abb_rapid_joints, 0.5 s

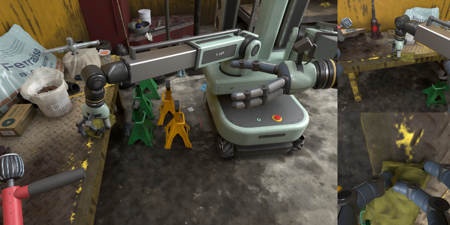R joints 59 98 251 -8 -86 34, 386 -800 465, -1 -24 -97, -7 -97 24, 16, tips 0 -9 145, 12 45 147, -12 4 144. L joints -29 106 244 76 -81 19, 540 -370 759, -27 -95 -18, -96 28 0, 126, tips 0 75 145, 12 -74 147, -12 -74 147. Torso joints 106. Camera 916 -546 1024, -73 3 -68, 8 100 -4
T_ROB_R: MoveAbsJ [59.3,97.5,251.0,-7.6,-86.1,34.3], vmax, fine, tool0;
T_ROB_R: g_MoveTo 16.4;
T_ROB_R: Set_thumb [0.0,-8.5,145.4];
T_ROB_R: Set_index [11.5,45.5,147.2];
T_ROB_R: Set_middle [-11.5,4.4,143.8];
T_ROB_L: MoveAbsJ [-29.0,106.4,243.7,76.5,-80.8,18.6], vmax, fine, tool0;
T_ROB_L: g_MoveTo 126.1;
T_ROB_L: Set_thumb [0.0,75.1,145.5];
T_ROB_L: Set_index [11.5,-74.1,146.5];
T_ROB_L: Set_middle [-11.5,-74.1,146.5];
Set_torso [106.0];

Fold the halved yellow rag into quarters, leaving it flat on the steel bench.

T_ROB_R: MoveAbsJ [58.4,97.0,220.1,-10.2,-78.9,29.5], vmax, fine, tool0;
T_ROB_R: g_MoveTo 14.2;
T_ROB_R: Set_thumb [0.0,-7.4,145.0];
T_ROB_R: Set_index [11.5,45.8,147.2];
T_ROB_R: Set_middle [-11.5,3.2,143.8];
